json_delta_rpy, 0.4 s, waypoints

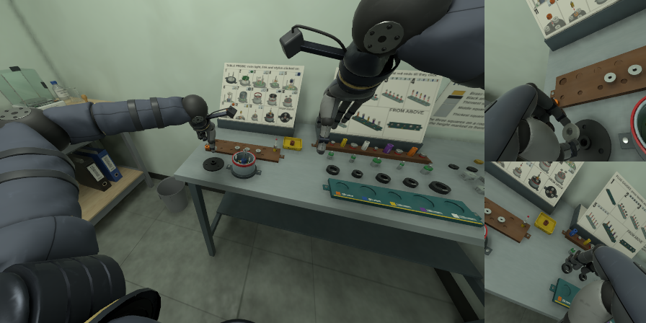R 494 7 270, 0 0 -100, 100 5 0, 96, tips 15 -12 123, 21 106 124, 4 106 125, -13 107 122, -28 104 102. L 570 367 93, 3 -5 -100, -86 -51 0, 10, tips 15 -29 124, 15 -63 126, 7 -44 68, -10 -40 60, -21 -40 55. Camera 128 37 449, 71 33 -62, 42 -91 0

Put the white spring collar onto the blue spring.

{"right": {"position": {"x": 0.6, "y": -0.7, "z": -0.3}}, "left": {"position": {"x": 11.0, "y": -71.7, "z": 40.0}, "rotation": {"roll": 0.3, "pitch": 0.2, "yaw": 0.0}, "grip": 0.00, "thumb": {"thumb_x": 0.8, "thumb_y": -8.8, "thumb_z": -2.0}, "index": {"index_x": 1.3, "index_y": 8.7, "index_z": -2.3}, "middle": {"middle_x": 0.0, "middle_y": -0.1, "middle_z": -4.4}, "ring": {"ring_x": 0.0, "ring_y": -1.0, "ring_z": -3.0}, "little": {"little_x": -0.2, "little_y": -1.3, "little_z": -3.0}}}
